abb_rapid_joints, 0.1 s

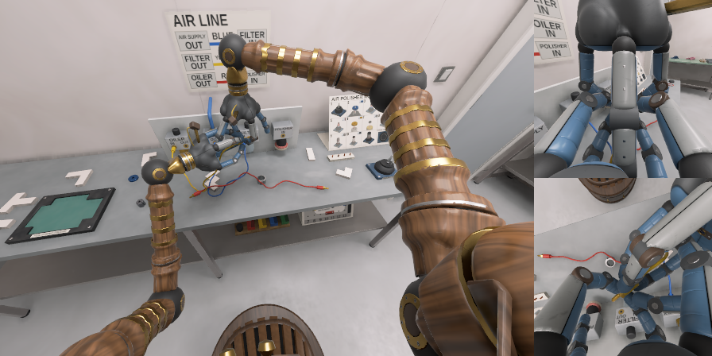R joints 25 104 -85 90 104 -95 36, 695 -21 271, 0 0 -100, 86 52 0, 10, tips 0 -13 162, 116 0 177, 0 16 162, -116 0 177. L joints 18 19 -20 126 64 -70 107, 682 2 278, 51 -85 -7, -58 -41 71, 24, tips 0 21 179, 22 0 179, 0 -23 179, -21 0 179. Torso joints 305. Base. Camera 116 -13 670, 68 -11 -73, -17 -99 0
T_ROB_R: MoveAbsJ [24.5,103.8,-85.1,90.4,103.6,-94.6,36.0], vmax, fine, tool0;
T_ROB_R: g_MoveTo 9.8;
T_ROB_R: Set_thumb [0.0,-13.5,161.9];
T_ROB_R: Set_index [115.8,-0.1,176.7];
T_ROB_R: Set_middle [-0.1,15.9,162.4];
T_ROB_R: Set_ring [-115.9,-0.1,176.7];
T_ROB_L: MoveAbsJ [18.1,18.9,-20.4,126.3,63.9,-70.3,106.5], vmax, fine, tool0;
T_ROB_L: g_MoveTo 23.9;
T_ROB_L: Set_thumb [0.0,20.9,179.2];
T_ROB_L: Set_index [22.5,0.0,179.3];
T_ROB_L: Set_middle [0.3,-22.6,179.0];
T_ROB_L: Set_ring [-20.9,0.2,179.4];
Set_torso [305.4];
Set_base [0.0,0.0,0.0];

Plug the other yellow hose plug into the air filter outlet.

T_ROB_R: g_MoveTo 0.0;
T_ROB_R: Set_thumb [0.0,2.7,148.6];
T_ROB_R: Set_index [115.4,-0.1,176.9];
T_ROB_R: Set_middle [-0.2,-9.8,140.7];
T_ROB_R: Set_ring [-115.5,-0.1,176.8];
T_ROB_L: g_MoveTo 14.8;
T_ROB_L: Set_thumb [0.0,14.9,179.2];
T_ROB_L: Set_index [16.5,0.0,179.3];
T_ROB_L: Set_middle [0.3,-17.6,179.0];
T_ROB_L: Set_ring [-14.8,0.2,179.4];
Set_base [0.1,0.0,0.0];
